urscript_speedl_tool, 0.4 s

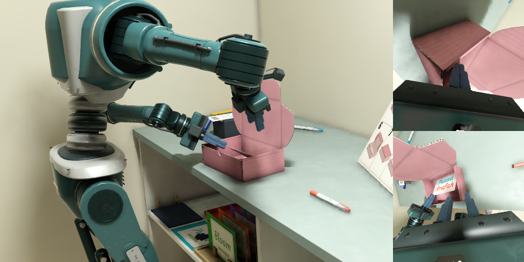R 130 356 1419, 16 83 53, 46 41 -79, 30. L 42 470 1625, 87 50 -6, 49 -82 28, 0. Base. Camera 1338, -2 25 97, 100 8 0

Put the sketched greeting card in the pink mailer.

speedl(in_tool([0.000, 0.000, 0.000, 0.00, 0.00, 0.00]), a=5) # right
rq_move(186) # right
speedl(in_tool([0.000, 0.000, 0.000, 0.00, 0.00, 0.00]), a=5) # left
rq_move(220) # left
set_base([0.000, 0.000, 0.000])
